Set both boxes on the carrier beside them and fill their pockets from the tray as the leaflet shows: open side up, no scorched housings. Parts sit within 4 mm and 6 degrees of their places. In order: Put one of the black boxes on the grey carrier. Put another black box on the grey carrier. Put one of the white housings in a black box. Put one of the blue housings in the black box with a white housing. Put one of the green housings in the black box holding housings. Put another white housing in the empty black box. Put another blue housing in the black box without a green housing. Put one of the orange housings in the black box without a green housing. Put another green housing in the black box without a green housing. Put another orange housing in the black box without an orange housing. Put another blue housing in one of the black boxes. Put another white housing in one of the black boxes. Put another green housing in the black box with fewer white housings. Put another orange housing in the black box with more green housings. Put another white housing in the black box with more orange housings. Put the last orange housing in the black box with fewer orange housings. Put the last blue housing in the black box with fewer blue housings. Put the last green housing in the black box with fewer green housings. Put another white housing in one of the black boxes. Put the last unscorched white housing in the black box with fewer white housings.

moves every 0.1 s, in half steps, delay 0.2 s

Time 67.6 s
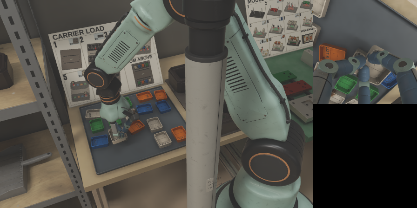C542 R471670403510599504407511464008t500493645i513506647m487506647e520547373

R572490599497500509500t500510494m519491489
R570490600497500509500i481491489m518491489
R567492598497500506500
R567492598497502506500
R569492599497502509500
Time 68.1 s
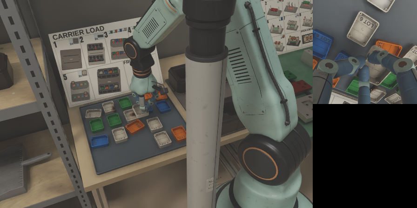C542 R491667430502600500407502464008t500493645i513505647m487506647e532545382

R570492600499500510500
R570494597497500509500
R570494595499500507500
R567492595499500507500
R567490598497500509500
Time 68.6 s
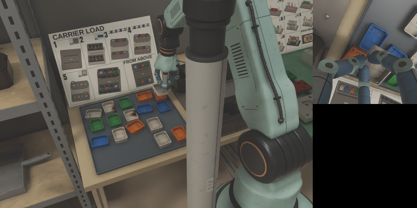C542 R509665456494600497407493464008t500493645i513505647m487506647e540549394

R566492596499500507500
R563496593500500506500
R554502579
R544508561
R528514538
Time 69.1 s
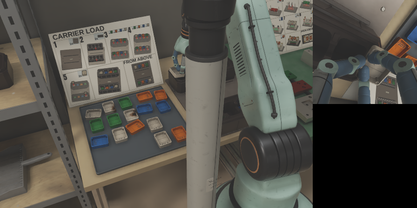C542 R527663481487599495408486464008t500493645i513505647m487506647e548559408

R513516518
R504510507
hold
hold
hold
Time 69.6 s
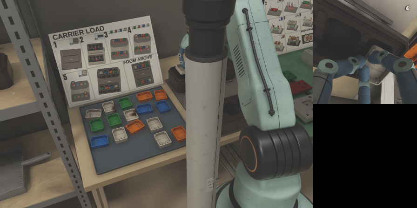C542 R532666489487599495408486464008t500493645i513505647m487506647e551566415

R500516500
R501530501
R501532501
R503524500
R501514499
hold
